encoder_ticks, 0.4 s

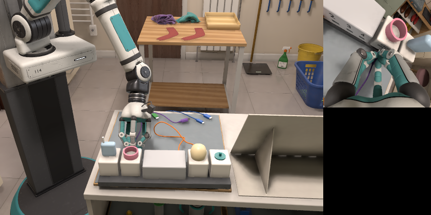R joints -19 42 109 100 -38 62, 650 40 915, 47 -48 -74, -84 -50 -21, 6, tips 0 -10 144, 9 -3 144, 6 8 144, -5 12 145, -12 -7 145. Torso joints 732. Base. Camera 1299 -414 1560, -64 56 -53, 67 75 0
1835,2525,3284,3188,1615,2759,6,0,-10,144,9,-3,144,6,8,144,-5,12,145,-12,-7,145,732,0,0,2048

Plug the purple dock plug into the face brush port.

1838,2528,3280,3189,1617,2755,0,0,-4,141,0,0,138,0,0,138,0,0,138,-2,0,138,733,0,0,2048
